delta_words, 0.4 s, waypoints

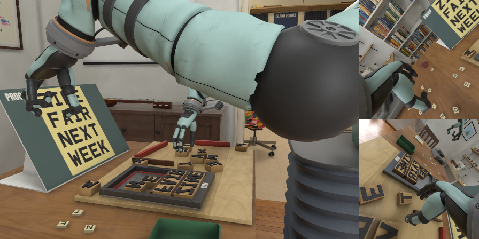R 20 232 840, -1 100 0, -59 0 -81, 53, tips 13 7 105, 18 72 106, 4 72 105. L -197 72 421, 0 100 0, 96 0 -29, 27, tips 13 -12 90, 13 -67 92, 5 -37 62. Base. Camera 313, 0 17 99, 100 0 0

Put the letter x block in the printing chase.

R right 33 away 51 ccw 17t500500500i500500500m500499500 L right 0 open 1t500500500i500500500m500499500 B500500500
